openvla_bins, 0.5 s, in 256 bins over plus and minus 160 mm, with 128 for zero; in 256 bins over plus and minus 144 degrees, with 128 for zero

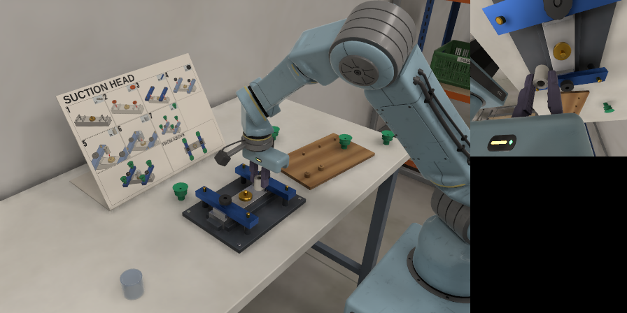R 49 49 999, 0 85 53, -72 -36 59, 21. Base. Camera 1535, 0 -85 -53

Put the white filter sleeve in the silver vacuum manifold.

106 127 144 128 114 119 60 128 128 128
